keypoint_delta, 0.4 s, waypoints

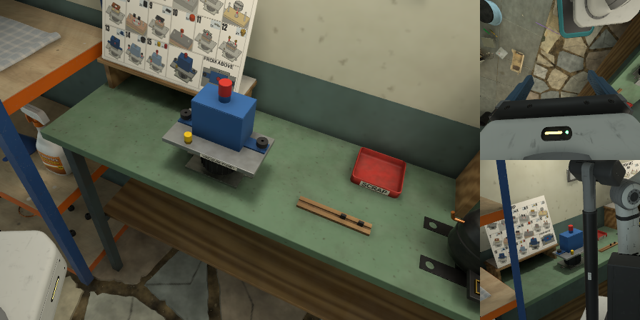R -178 196 -62, 0 100 0, -8 0 100, 110. Base. Camera 648, 5 72 69, 100 -8 0

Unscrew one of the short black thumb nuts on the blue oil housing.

R501500502499499500499500500 B561502509
